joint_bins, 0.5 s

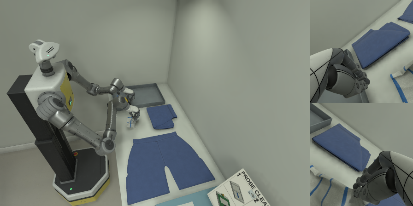R joints 38 24 -58 117 10 -99 71, 569 -33 163, 1 0 -100, 100 1 1, 0, tips 17 43 135, 25 54 136, 6 54 135, -11 52 132. L joints 19 25 -32 124 7 -96 45, 564 180 163, 1 0 -100, -100 -1 -1, 0, tips 19 -53 132, 27 -59 137, 6 -50 133, -11 -55 131. Torso joints 827. Base. Camera 439 -1007 1159, 23 73 -65, 97 -24 6

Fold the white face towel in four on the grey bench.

128 128 128 128 128 128 128 0 128 128 128 128 128 128 128 128 128 128 128 128 126 127 120 118 125 141 128 1 130 118 122 127 133 125 128 131 127 128 128 128 129 128 128 128
